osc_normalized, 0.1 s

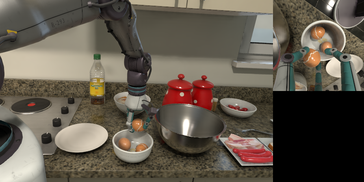R 508 88 111, 5 1 -100, -70 71 -3, 45, tips 0 -32 123, 21 12 122, -27 16 123. Camera 55 -292 458, 71 61 -35, 66 -75 6

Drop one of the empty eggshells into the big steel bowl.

[0.014, -0.012, 0.058, 0.005, -0.018, 0.000, 0.50, 0.000, 0.000, 0.000, 0.000, 0.000, 0.000, 0.000, 0.000, 0.000]
